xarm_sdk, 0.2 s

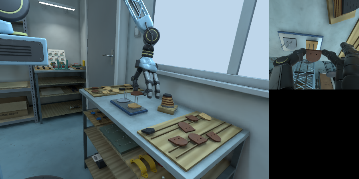R 591 -63 115, -16 -3 -99, 9 -100 1, 51, tips 0 -38 176, 30 94 177, 0 36 178, -30 95 176. Base. Camera 134 -631 307, 57 78 -25, 81 -58 7
arm.set_servo_cartesian([591.4, -62.8, 114.6, 179.3, 9.3, 4.8])
arm.set_gripper_position(285)
arm.move_thumb(0.0, -38.3, 175.8)
arm.move_index(30.3, 94.2, 176.5)
arm.move_middle(0.0, 36.0, 177.8)
arm.move_ring(-30.3, 95.4, 175.8)
base.move(0.0, 0.0, 0.0)

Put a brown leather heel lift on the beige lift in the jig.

arm.set_servo_cartesian([591.3, -54.2, 104.5, 179.5, 9.6, 5.4])
arm.set_gripper_position(203)
arm.move_thumb(0.0, -30.8, 174.5)
arm.move_index(30.3, 94.1, 176.6)
arm.move_middle(0.0, 24.4, 175.2)
arm.move_ring(-30.3, 95.0, 176.0)
